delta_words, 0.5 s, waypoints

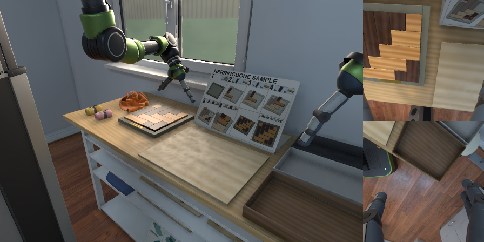R 296 197 343, 0 100 0, 100 0 -6, 126, tips 0 -75 146, 12 74 147, -12 74 147. L -29 325 977, -5 100 5, 73 7 -68, 126, tips 0 103 127, 12 -102 129, -12 -102 129. Base. Camera 1269, 0 42 91, 100 1 0

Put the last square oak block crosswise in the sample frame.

R right 0 L right 4 up 30 near 108 tipnear 3 cw 2 tipright 2t500500500i500500500m500500500 B500500500
